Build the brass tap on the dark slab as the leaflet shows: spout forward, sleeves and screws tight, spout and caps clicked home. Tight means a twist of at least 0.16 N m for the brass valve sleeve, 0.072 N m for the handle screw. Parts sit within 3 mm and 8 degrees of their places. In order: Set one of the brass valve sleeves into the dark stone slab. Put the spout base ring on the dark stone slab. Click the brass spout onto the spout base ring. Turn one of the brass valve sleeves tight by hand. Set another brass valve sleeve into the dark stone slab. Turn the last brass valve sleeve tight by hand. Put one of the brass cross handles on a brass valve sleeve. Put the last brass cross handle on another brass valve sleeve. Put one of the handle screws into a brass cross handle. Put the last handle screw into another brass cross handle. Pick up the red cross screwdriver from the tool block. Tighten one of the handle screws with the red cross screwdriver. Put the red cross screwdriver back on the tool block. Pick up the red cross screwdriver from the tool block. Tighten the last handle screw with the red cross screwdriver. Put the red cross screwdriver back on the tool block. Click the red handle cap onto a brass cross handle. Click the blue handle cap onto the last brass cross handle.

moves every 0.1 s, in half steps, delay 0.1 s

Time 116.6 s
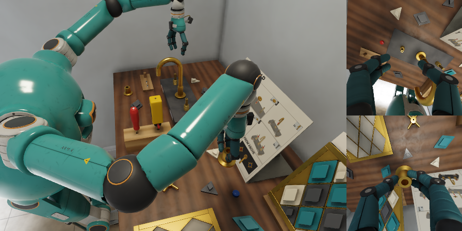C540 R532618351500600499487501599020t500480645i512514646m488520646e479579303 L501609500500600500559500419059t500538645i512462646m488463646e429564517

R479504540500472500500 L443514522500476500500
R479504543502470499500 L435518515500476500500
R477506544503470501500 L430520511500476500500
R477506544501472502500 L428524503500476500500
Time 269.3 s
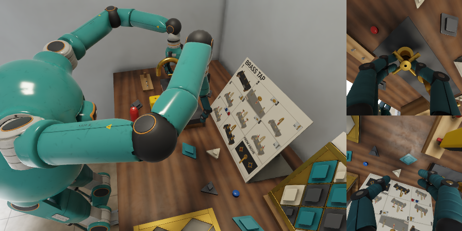C540 R514616391500600500444500583059t500461646i512537646m488537646e487574324 L498641498501600500585499448026t500521644i512478646m488477646e427577522

Lt500503500i500498500m500498500
Lt500504500i500497500m500496500
Lt500504500i500496500m500495500
Lt500513501i500488500m500489500
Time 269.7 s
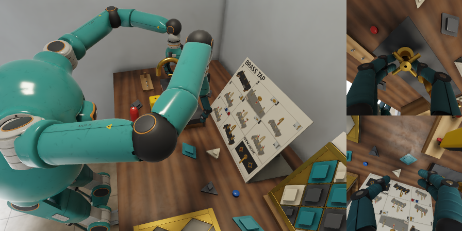C540 R515616391500600500444500583059t500461646i512537646m488537646e487574324 L498641498501600500585500448033t500525645i512475646m488473646e427578522

hold
hold
Lt500504500
hold
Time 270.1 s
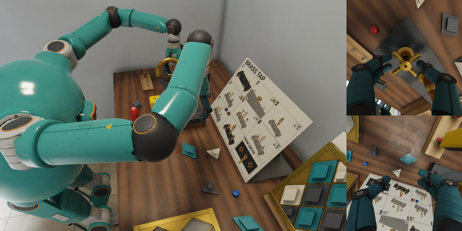C540 R514616391500600500444500583059t500461646i512537646m488537646e487574324 L498641498501600500585500448055t500537645i512465646m488464646e427578522

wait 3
L500484500t500501500i500499500m500499500
L500464500
L501442502
L499430505i500499500
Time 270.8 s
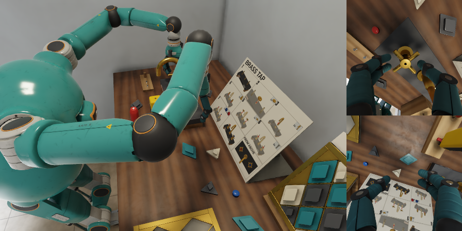C540 R515616391500600500444500583059t500461646i512537646m488537646e487574324 L498636498501600500585500448056t500537645i512464646m488464646e427575522

L494432506498490501500e495470496
L485442506499480503500
L464452510501474502500
L443464513500470500500
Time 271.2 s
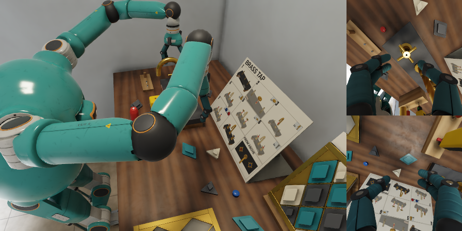C540 R515616391500600500444500583059t500461646i512537646m488537646e487574324 L496622500500600500590500456057t500538645i512464646m488464646e423570522

L428468512500466500500
L422476506500466500500
L425480495500466500500
L435482480498468501500
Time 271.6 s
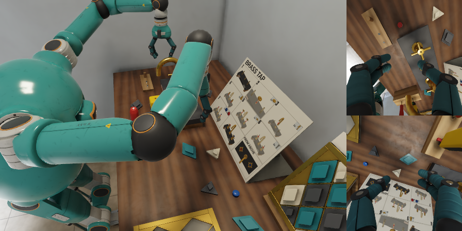C540 R514616391500600500444500583059t500461646i512537646m488537646e487574324 L480615502501600500598499481057t500538645i512464646m488464646e409567528

L443482462498468501500
L445482446499468503500
L444482433499468503500
L445482423498468501500
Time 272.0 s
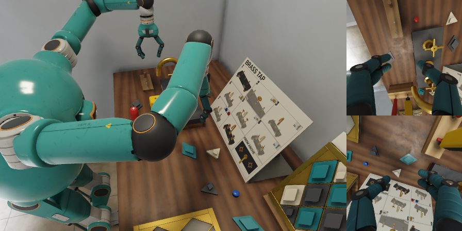C540 R514616391500600500444500583059t500461646i512537646m488537646e487574324 L467612492500600500600500505057t500538645i512464646m488464646e403566529

L447484418498468501500
L449484414498468501500e511476487
L456486414500468500500
L463488413501466502500
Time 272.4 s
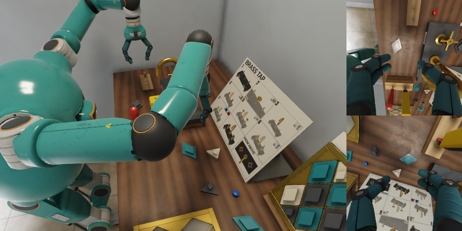C540 R514616391500600500444500583059t500461646i512537646m488537646e487574324 L456608474501600500596499529057t500538645i512464646m488464646e405561526

L472494417498468501500
L481500421498470501500
L492498419498470501500
L498494413498470501500e559464451
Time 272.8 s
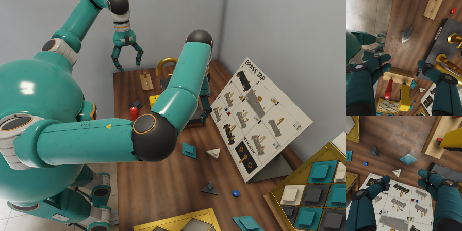C540 R514616391500600500444500583059t500461646i512537646m488537646e487574324 L450607456501600501586499551057t500538645i512464646m488464646e416556520

L503492410498470501500
L507494410498470501500
L513498409498470501500
L521504409497470499500e556468423
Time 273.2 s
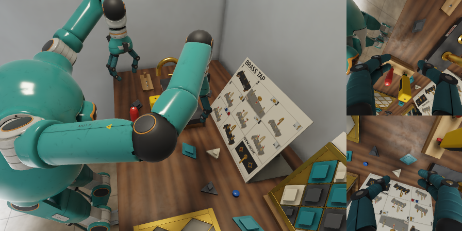C540 R514616391500600500444500583059t500461646i512537646m488537646e487574324 L451605436500600500573500569057t500538645i512464646m488464646e430548505

L523508412499474498500
L521512418499480498500
L521520425498484501500
L521520434498488501500
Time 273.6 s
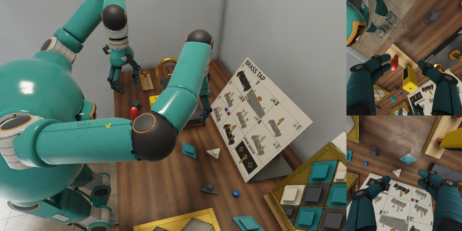C540 R514616391500600500444500583059t500461646i512537646m488537646e487574324 L456608417500600500559500581057t500538645i512464646m488464646e441544488

L519516449499492498500
L515512463499494498500
L508506482
L502502496
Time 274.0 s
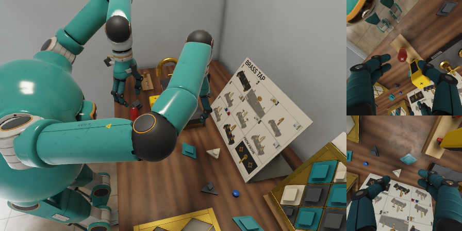C540 R514616391500600500444500583059t500461646i512537646m488537646e487574324 L459611407500600500554500584057t500538645i512464646m488464646e446544480

hold
hold
L502508499500494500500
L502518496498490501500
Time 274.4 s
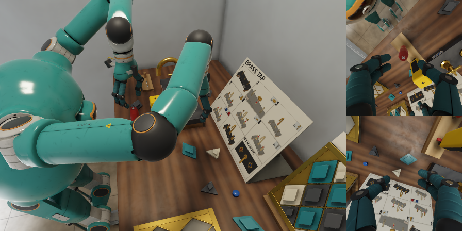C540 R514616391500600500444500583059t500461646i512537646m488537646e487574324 L460611407500600500553500585057t500538645i512464646m488464646e446544480

L502528496499486503500
L502534499499482503500
L502538499497484502500
L500540500498488501500t500499500i500501500m500501500
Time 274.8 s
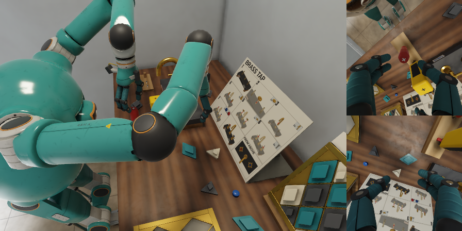C540 R515616391500600500444500583059t500461646i512537646m488537646e487574324 L460618406498600499543502590057t500538645i512464646m488464646e448547480

L499540498
L499540498i500500501m500500501e509510492
L499540498t500496500i500503500m500503500
L499538498t500498500i500502500m500502500
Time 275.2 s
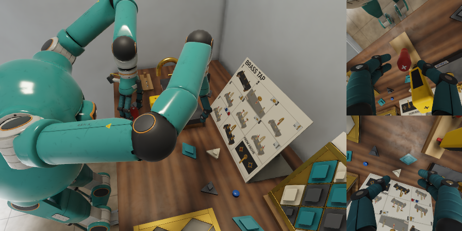C540 R515616391500600500444500583059t500461646i512537646m488537646e487574324 L460627406498600499540502592056t500537645i512464647m488464647e450549478

L500530500t500496499i500503499m500503499
L498522501t500501500i500501500m500501500
L498512501t500501500
Lm500499500
